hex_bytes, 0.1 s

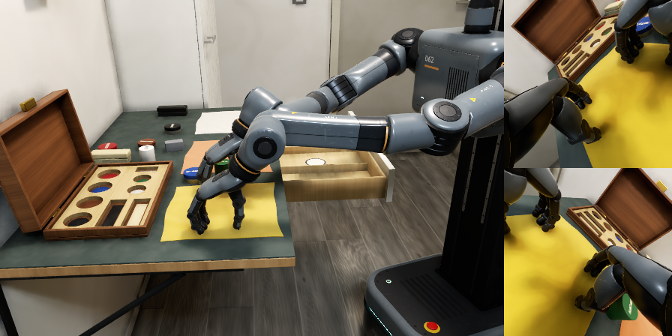R -90 479 951, 0 100 0, -98 0 -19, 51, tips 17 13 124, 27 81 125, 6 81 125, -16 81 121. L -88 479 787, 0 100 -1, 99 0 -16, 52, tips 17 -12 124, 27 -81 125, 6 -81 124, -16 -82 121. Base. Camera 1296, -2 41 91, 100 4 0

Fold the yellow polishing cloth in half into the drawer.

7FA7FF8017EF80180193D8008008008007F38008007F38008007F38008008008008188047FF8EE8007F380080080D80080080D80080080D800800800800
